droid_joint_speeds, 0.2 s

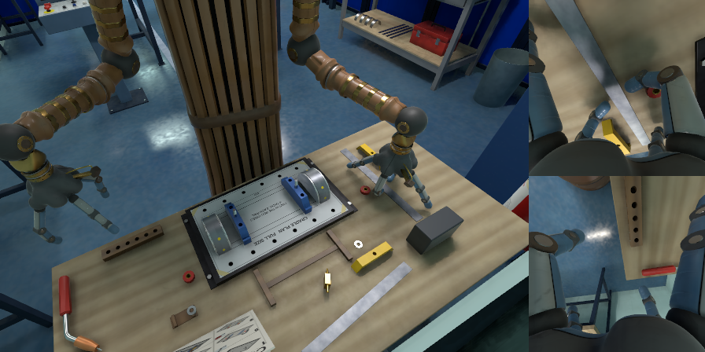R joints -21 -26 52 116 21 -99 15, 300 -520 151, 0 0 -100, 76 -64 0, 149, tips 0 -84 179, 144 0 159, 0 85 179, -146 0 158. L joints 6 -16 22 98 6 -84 96, 354 440 13, 0 -1 -100, 56 -83 0, 43, tips 0 32 163, 146 0 158, 0 -31 163, -140 0 163. Torso joints 693. Base. Camera 885 -69 813, -65 11 -75, 23 97 -6

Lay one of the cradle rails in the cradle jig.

[0.00, 0.00, 0.00, 0.00, 0.00, 0.00, 0.00, 0.23, 0.000, 0.000, 0.000, 0.000, 0.000, 0.000, 0.000, 0.000, 0.000, 0.000, 0.000, 0.000, 0.00, 0.02, -0.01, -0.08, -0.01, 0.07, 0.00, 0.78, 0.000, 0.000, 0.000, 0.000, 0.000, 0.000, 0.000, 0.000, 0.000, 0.000, 0.000, 0.000, 0.000, 0.000, 0.000, 0.00]
